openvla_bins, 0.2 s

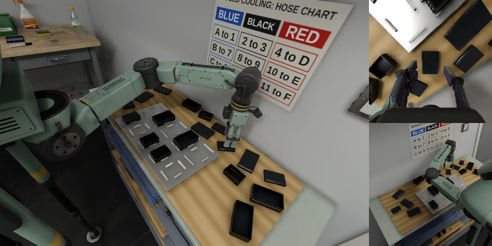R 178 56 680, -7 76 65, 4 -65 76, 61. Base. Camera 1392, 7 -75 -65

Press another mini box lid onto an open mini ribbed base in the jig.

128 128 128 128 128 128 130 128 128 128
